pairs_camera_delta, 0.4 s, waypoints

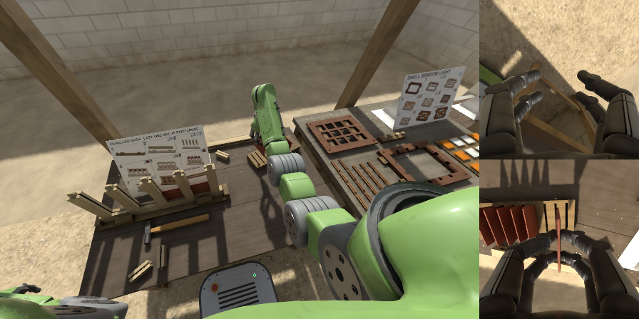R 102 -96 847, 4 59 81, -87 42 -26, 0, tips 19 -7 145, 18 7 146, -18 6 146, -18 -7 146. L -722 508 600, -15 59 79, -85 -49 20, 50, tips 18 33 147, 18 -33 146, -18 -33 146, -18 33 147. Base. Head -14 53. Camera 1541, 0 -60 -80

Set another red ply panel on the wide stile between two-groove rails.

R: position x=-6 y=+0 z=-4 rotation rx=+0.2 ry=+0.3 rz=-0.2 thumb thumb_x=+0 thumb_y=+29 thumb_z=-20 index index_x=+0 index_y=-41 index_z=-32 middle middle_x=+0 middle_y=-40 middle_z=-32 ring ring_x=+0 ring_y=+42 ring_z=-32 | L: position x=-5 y=+5 z=+2 rotation rx=+0.2 ry=+0.3 rz=-0.2 thumb thumb_x=+0 thumb_y=+0 thumb_z=+0 index index_x=+0 index_y=+0 index_z=+0 middle middle_x=+0 middle_y=+0 middle_z=+0 ring ring_x=+0 ring_y=+0 ring_z=+0 | base forward=-15 left=+87 turn_left=-0.3
